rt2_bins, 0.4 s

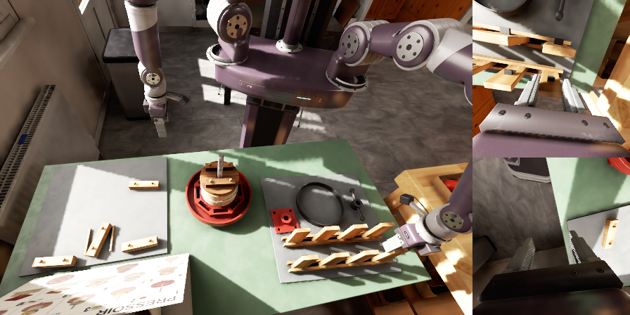R 202 -382 132, 0 0 -100, 95 32 0, 70. L 439 428 114, 0 0 -100, -30 95 0, 45. Base. Camera 744 -41 760, -60 -6 -80, -22 97 9

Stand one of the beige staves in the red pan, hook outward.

0 128 128 128 128 128 128 66 129 127 146 128 128 128 160 128 128 128
